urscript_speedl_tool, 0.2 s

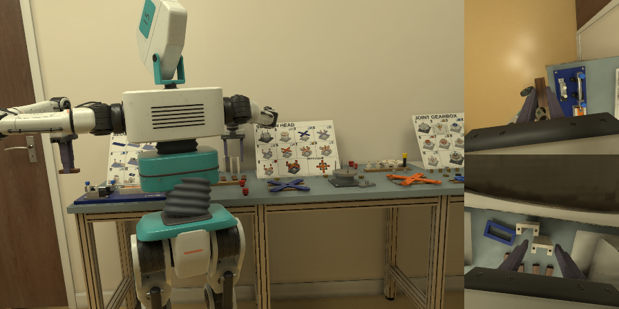R -7 357 1774, 0 100 0, 100 0 -2, 70. L -673 266 1308, -1 100 0, 1 0 100, 24. Base. Camera 434, -1 18 98, 100 5 0

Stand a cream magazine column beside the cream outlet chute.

speedl(in_tool([0.000, 0.002, 0.013, 0.00, 0.00, 0.00]), a=5) # right
rq_move(115) # right
speedl(in_tool([0.000, 0.000, 0.000, 0.00, 0.00, 0.00]), a=5) # left
rq_move(255) # left
set_base([0.000, 0.000, 0.00])
